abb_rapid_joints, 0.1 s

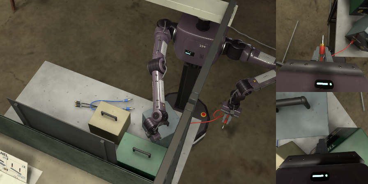R joints 94 -9 -145 29 -58 59 1, 635 -67 214, -14 12 -98, 64 77 0, 0. L joints 98 86 -99 134 -74 -14 130, 407 307 280, 34 -3 -94, -9 -100 0, 17. Torso joints 871. Base. Camera 1446 129 2046, -50 -19 -85, -36 93 0
T_ROB_R: MoveAbsJ [93.8,-8.9,-145.0,29.2,-58.1,59.2,0.7], vmax, fine, tool0;
T_ROB_R: g_MoveTo 0.0;
T_ROB_L: MoveAbsJ [98.4,86.1,-99.0,133.8,-73.8,-13.6,130.5], vmax, fine, tool0;
T_ROB_L: g_MoveTo 16.6;
Set_torso [870.9];
Set_base [0.0,0.0,0.0];

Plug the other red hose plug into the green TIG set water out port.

T_ROB_R: MoveAbsJ [90.1,-10.3,-145.5,24.3,-59.4,59.2,-1.5], vmax, fine, tool0;
T_ROB_R: g_MoveTo 0.1;
T_ROB_L: MoveAbsJ [98.3,86.1,-99.1,133.7,-73.7,-13.7,130.4], vmax, fine, tool0;
T_ROB_L: g_MoveTo 0.4;
Set_torso [872.1];
Set_base [0.0,-0.1,0.0];
